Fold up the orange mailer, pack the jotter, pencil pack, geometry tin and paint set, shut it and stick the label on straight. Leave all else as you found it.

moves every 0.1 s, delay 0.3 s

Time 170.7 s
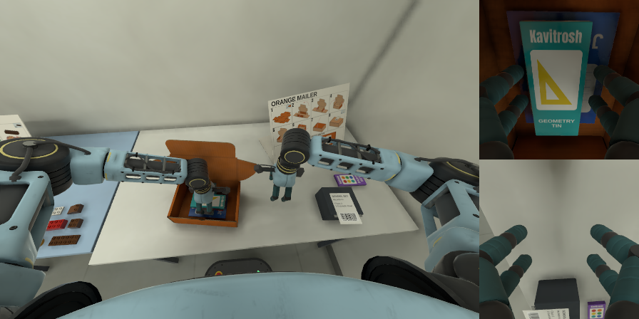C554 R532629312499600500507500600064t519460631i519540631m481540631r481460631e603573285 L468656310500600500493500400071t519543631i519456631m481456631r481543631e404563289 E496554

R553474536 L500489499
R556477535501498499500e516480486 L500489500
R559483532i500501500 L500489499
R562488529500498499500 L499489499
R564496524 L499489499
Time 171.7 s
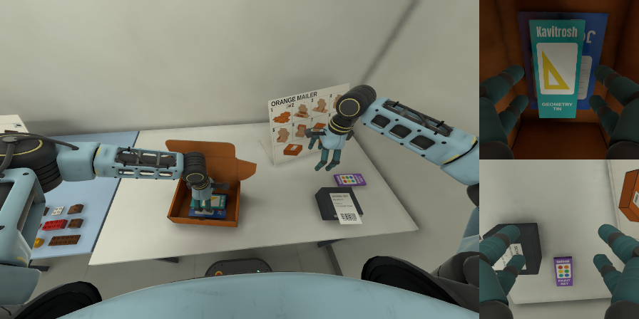C554 R573616337499600499502501600079t519452631i519548631m481548631r481452631e616561273 L467648310500600500493500400070t519543631i519456631m481457631r481543631e402559289 E496554

R561533500501499499500 L499490499
R559537497501498499500 L499489499
R556541494 L499489499
R553545492500498499500 L499489499e501491501
R547550492 L499489499e501491501
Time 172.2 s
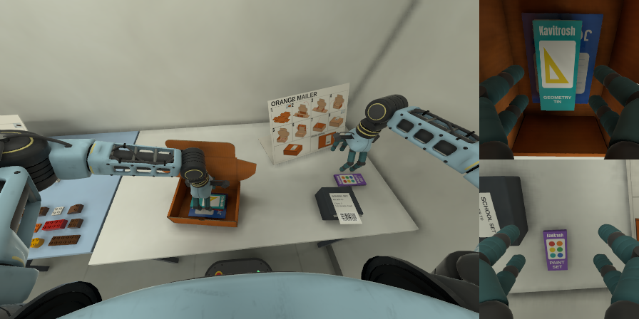C554 R602626340499600500500500600080t519452631i519548631m481548631r481452631e619561266 L468643310500600500493500400070t519543631i519456631m481457631r481543631e401557288 E496554

R540550492 L499490499e502494501
R527537494
R514521495 L499496499
R504508497501500499500
hold
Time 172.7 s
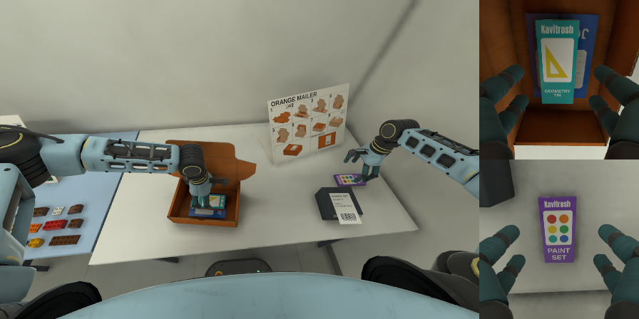C554 R621644338499600499498501600080t519452631i519548631m481548631r481452631e618564266 L467639310500600500493500400070t519543631i519456631m481457631r481543631e400554288 E496554

hold
hold
hold
R498499499
R497498499
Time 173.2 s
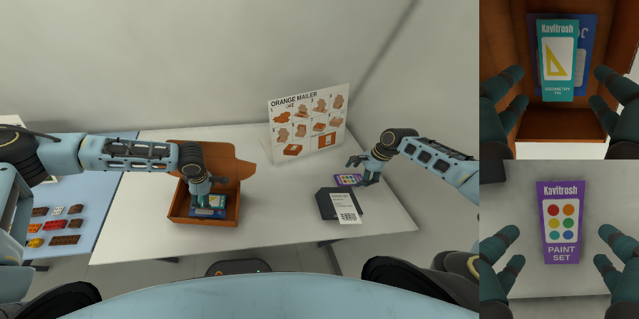C554 R625649337500600500497500600080t519452631i519548631m481548631r481452631e618566266 L467638310500600500493500400070t519543631i519456631m481457631r481543631e400554288 E496554

R497498499
hold
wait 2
R499512501500499500500
R500525503
R500532503
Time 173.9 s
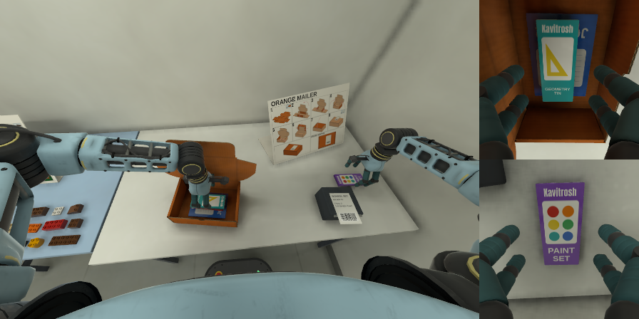C554 R624649337500600500497500600080t519452631i519548631m481548631r481452631e618566266 L467638310500600500493500400070t519543631i519456631m481457631r481543631e400554288 E496554

R500531502t500506500i500494500m500494500r500505500 L499500499
R499522500t500512500i500488500m500488500r500511500
R499513499t500512500i500488500m500488500r500512500
Rt500512500i500488500m500488500r500511500
Rt500505500i500495500m500495500r500505500
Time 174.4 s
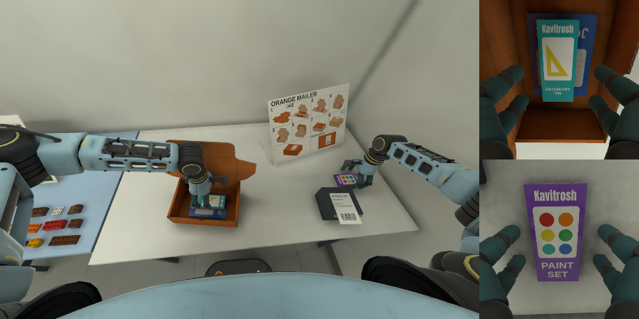C554 R624659339499600499497501600075t519455631i519546631m481546631r481454631e615571269 L467638310500600500493500400070t519543631i519456631m481457631r481543631e400554288 E496554

R499502499500499500500t500505500i500499500m500495500r500505500
Rt500499500m500501500r500505500
hold
hold
Rt500503500i500496500m500496500
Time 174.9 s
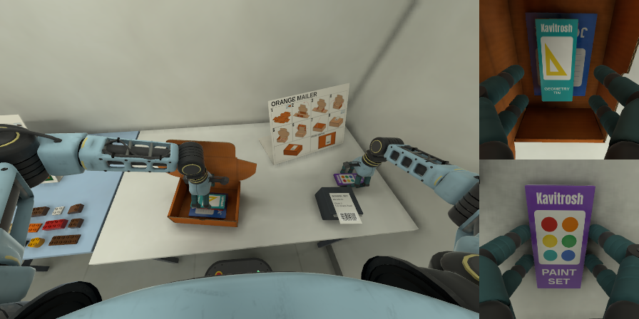C554 R625661339500600500496500600055t519465631i519537631m481536631r481463631e614572271 L468638310500600500493500400070t519543631i519456631m481457631r481543631e400554288 E496554

Rt500510498i500486498m500486498r500514498
Rt500516497i500476495m500476495r500524495
Rt500518496i500473494m500473494r500527494
Rt500516497r500525494
R500502498500500500500
Re499498503
hold
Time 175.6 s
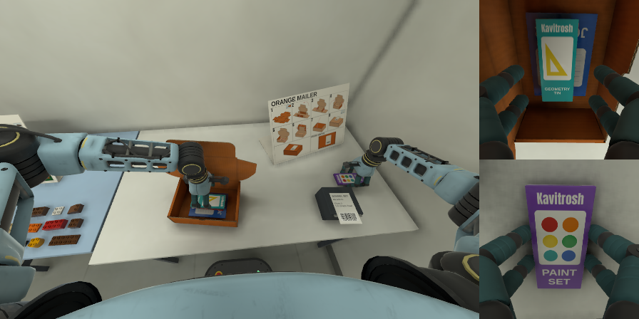C554 R625661339500600500496500600052t519467631i519535631m481534631r481466631e614572271 L468638310500600500493500400070t519543631i519456631m481457631r481543631e400554288 E496554

hold
hold
hold
R500490499 L501491493
R500477498 L503483487
R498456496t500515497i500476495m500476495r500523495 L503475483
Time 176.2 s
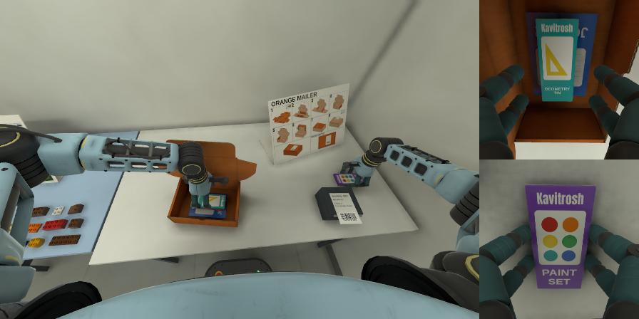C554 R625661339500600500496500600052t519467631i519535631m481534631r481466631e614571271 L468638310500600500493500400070t519543631i519456631m481457631r481543631e401554288 E496554

R495440491t500514497i500477495m500477495r500522495 L501473481
R488431486500501500500i500478495m500478495 L497472482
R481430481t500514498r500521496 L495472483
R472434477 L491473484
R465439473499502501500 L487475486
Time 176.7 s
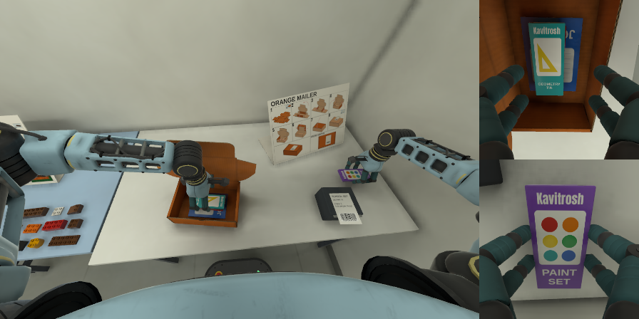C554 R624647337500600500496500600052t519467630i519535631m481534631r481466631e618566266 L468631305500600500493500400070t519543631i519456631m481457631r481543631e398551287 E496554

R457445471 L482477488
R451451469499502501500 L477479490
R444458469499502500500 L474483492e480491478
R440465469 L471486494
R436472470 L469490496
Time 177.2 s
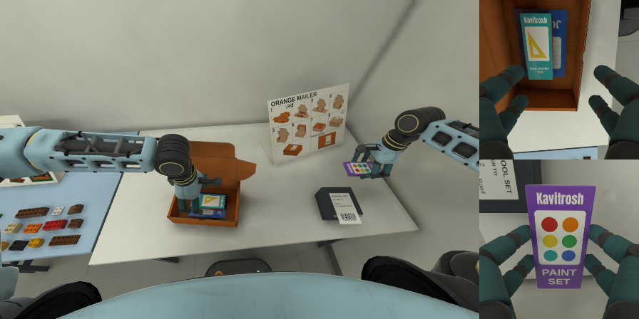C554 R611622328500600501498499600052t519467631i519535631m481534631r481466631e623555254 L464620300500600501493501400070t519543631i519456631m481457631r481543631e392547282 E496554

R434477471499501501500 L468493497
R431482473499502501500 L468496497
R430487474 L467499498
R428491476 L467501498
R428495478499501501500 L467502499
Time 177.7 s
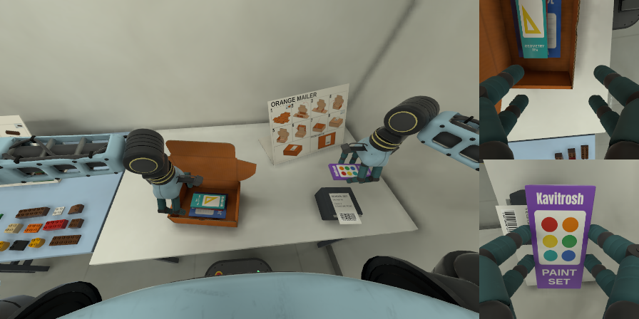C554 R587610317501600501500499600052t519467631i519535631m481534631r481466631e625551250 L452616298501600500493500400070t519543631i519456631m481457631r481543631e383545271 E496554

R427498480e483520548 L468503498
R427501482500501501500t500513498i500479496m500479496r500520496 L468505498
R427504483500501501500 L468506497
R426507485500501501500 L468507497
R427509487 L468508496
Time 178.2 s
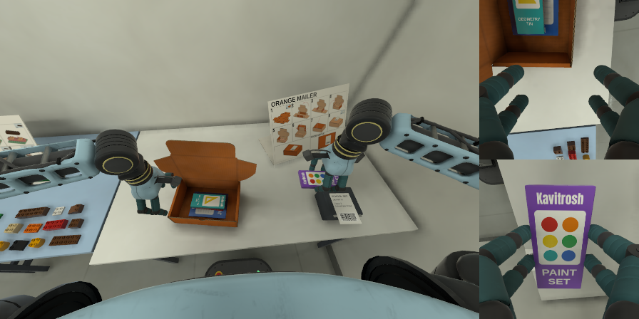C554 R558607308500600500502500600052t519467631i519535631m481534631r481466631e621557263 L439616298501600500493500400070t519543631i519456631m481457631r481543631e376547258 E496554

R427511489500501501500 L469509495500500501500
R427513490500501501500e437519549 L469509494
R427515492 L470510493
R427517494500501501500 L471510492
R428519496500502501500 L471511491
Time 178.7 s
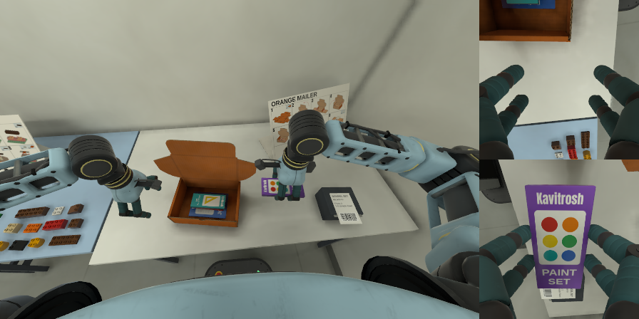C554 R528610303500600500504500600052t519467631i519535631m481534631r481466631e604567287 L426619297500600500493500400070t519543631i519456631m481457631r481543631e372551245 E496554

R429521499 L472511489
R430523501 L473512487
R431525504501501501500 L475512485
R432527506 L476512483
R435530509 L478511481e504507470
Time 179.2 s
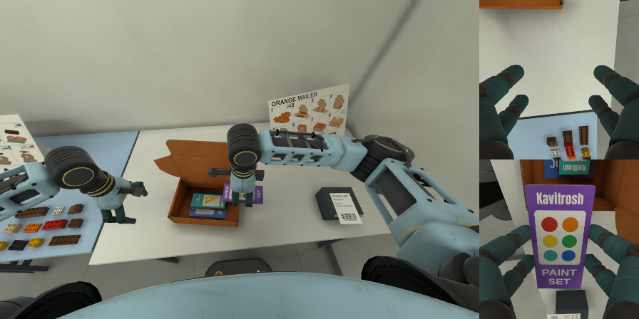C554 R498618302501600499506501600052t519467631i519535631m481534631r481466631e576574301 L414624294500600500493500400070t519543631i519456631m481457631r481543631e371553233 E496554

R440531511501501502500 L481510480
R459524508 L488507485
R479513505
L499500496
hold
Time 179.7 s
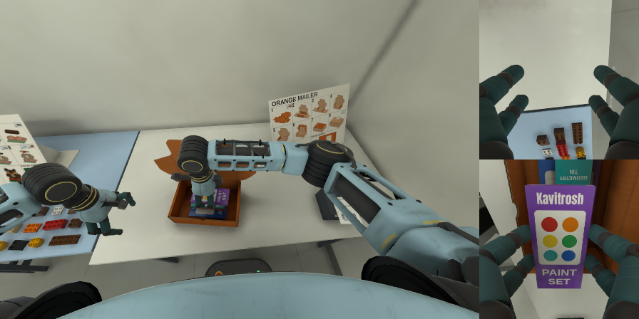C554 R471630306502600499507501600052t519467631i519535631m481534631r481466631e549578302 L405629287500600500493500400070t519543631i519456631m481457631r481543631e372556221 E496554

L501499499
hold
hold
hold
R502500499 L502499499
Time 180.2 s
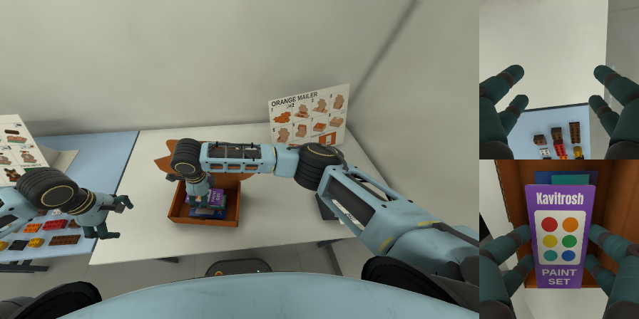C554 R468632307500600499507501600052t519467631i519535631m481534631r481466631e544579301 L403629285500600500493500400070t519543631i519456631m481457631r481543631e372556218 E496554

R503500499
hold
hold
hold
R501510504
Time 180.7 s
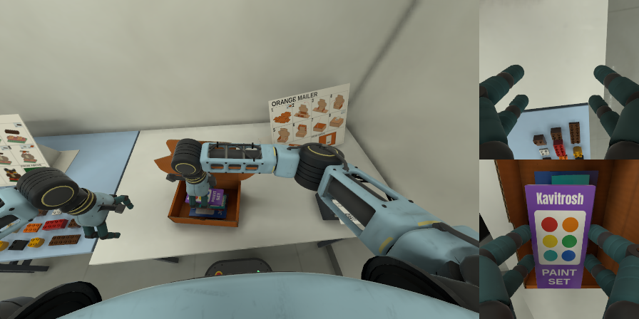C554 R468632307500600500507500600052t519467631i519535631m481534631r481466631e545579301 L404629285500600500493500400070t519543631i519456631m481457631r481543631e373556218 E496554

R501521509e498503498
R501533510
R501538508
R501537503
R501533500t500510498i500484497m500484497r500516497
R501525499t500503500i500494500m500494500r500505500
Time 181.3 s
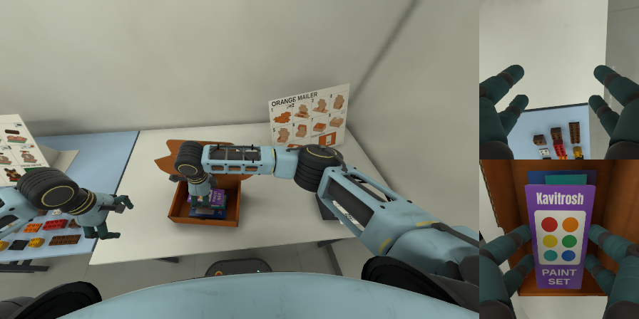C554 R468638309500600499507501600052t519467631i519535631m481534631r481466631e544580300 L404629285500600500493500400070t519543631i519456631m481457631r481543631e373556218 E496554

R501518499t500499500i500501500m500501500r500499500
R502511499t500497500i500503500m500503500r500497500
Rt500495500i500505500m500505500r500495500
Rt500490500i500509500m500509500r500491500
Rt500492500i500507500
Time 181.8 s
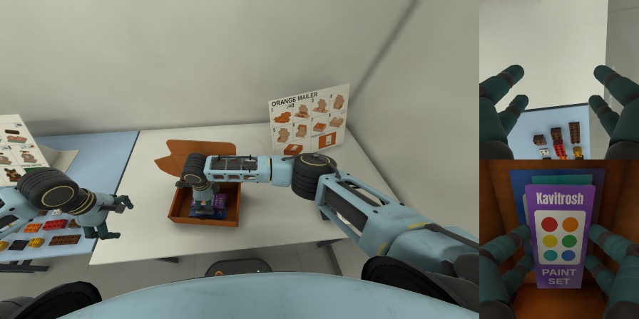C554 R468651310500600499507501600054t519466631i519536631m481535631r481465631e543585298 L404629285500600500493500400070t519543631i519456631m481457631r481543631e373556218 E496554

Rt500495500i500504500m500505500r500495500
hold
hold
R501477499
R501455498e504482510
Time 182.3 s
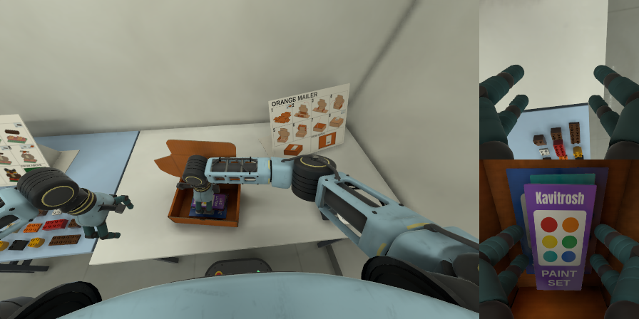C554 R468652310500600500507500600072t519456631i519544631m481544631r481456631e543585297 L404629285500600500493500400070t519543631i519456631m481457631r481543631e373556218 E496554

R503439492e508477513
R506437484500499502500
R513439475500498507500
R520441471499498512500
R528443471499498516500
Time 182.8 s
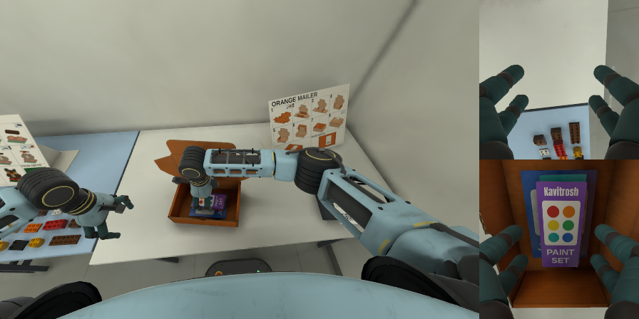C554 R469639309499600500507500600072t519456631i519544631m481544631r481456631e545581300 L404629285500600500493500400070t519543631i519456631m481457631r481543631e373556218 E496554

R535445473498497518500
R540447478498497519500
R545450485498497519500
R550453494498497519500e572493482
R553457502499497519500
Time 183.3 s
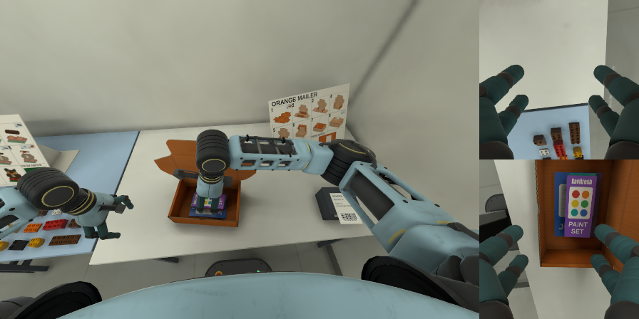C554 R477615298480598499504501600072t519456631i519544631m481544631r481456631e561578303 L404629285500600500493500400070t519543631i519456631m481457631r481543631e372556218 E496554

R555462513499497519500
R556467522499497519500
R555474532499497519500
R552481540500498519500
R548488547500498520500
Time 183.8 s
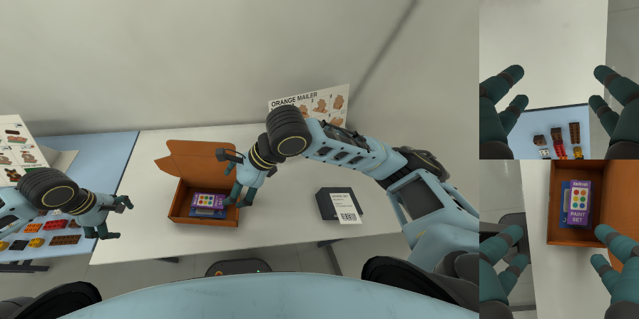C554 R497597299454588497500503600072t519456631i519544631m481544631r481456631e590576295 L403629285500600500493500400070t519543631i519456631m481457631r481543631e372556218 E496554

R543495553501498520500
R537501558501498521500
R532507561501498523500
R524513560501499527500
R517516555502499529500
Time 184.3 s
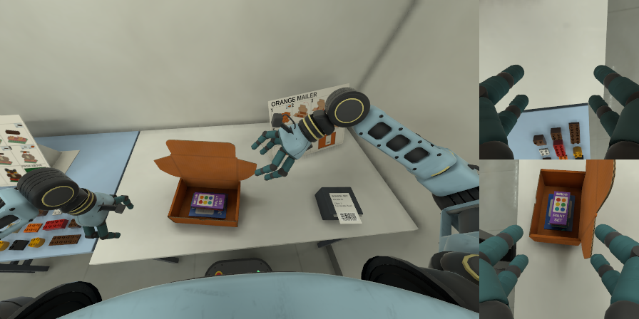C554 R515590316431572494495503600072t519456631i519544631m481544631r481456631e611573276 L403629286500600500493500400070t519543631i519456631m481457631r481543631e372556218 E496554

R510514538502500523500
hold
hold
hold
R500500499
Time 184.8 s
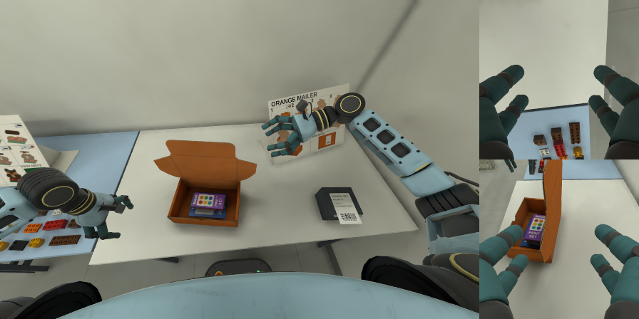C554 R523594337411544493492500600072t519456631i519544631m481544631r481456631e608581274 L403629285500600500493500400070t519543631i519456631m481457631r481543631e372556218 E496554

R500500500500500500500
hold
hold
hold
B497502499
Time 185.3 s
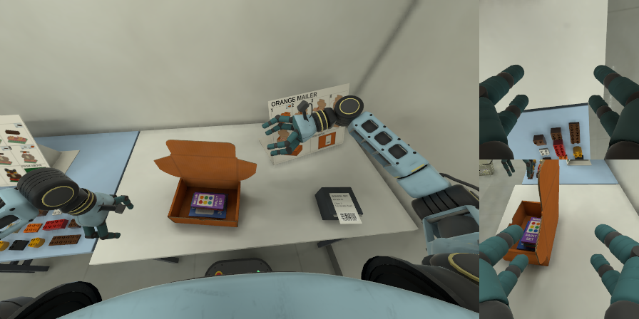C554 R523595339410542493492499600072t519456631i519544631m481544631r481456631e607582274 L403629286500600500493500400070t519543631i519456631m481457631r481543631e372556218 E496554

B489508494
B478517487
B467526480
B458532475
B453536472
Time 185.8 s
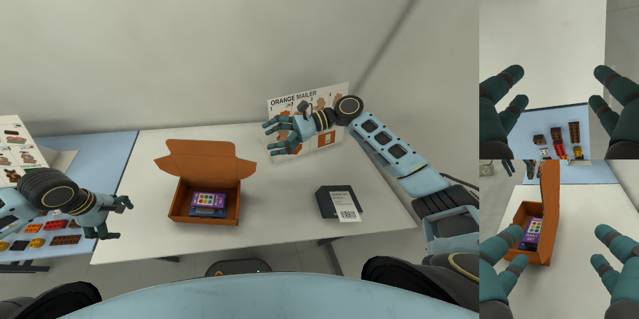C554 R523595338410542493492499600072t519456631i519544631m481544631r481456631e607582274 L403629285499600500493500400070t519543631i519456631m481457631r481543631e372556216 E496554

B452537472
B455535473
B460531476
B469525481
B479516488
